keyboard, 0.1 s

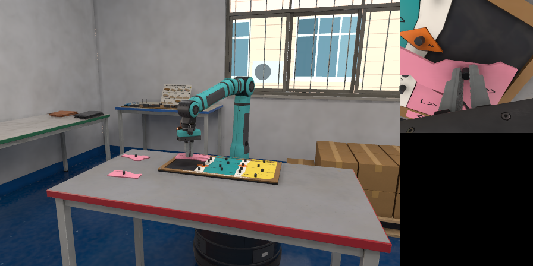R -54 411 1410, 0 100 -1, -93 0 -36, 11. Base. Camera 477, 0 21 98, 100 0 0

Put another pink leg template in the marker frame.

> a3 f2 w8 e1 x11
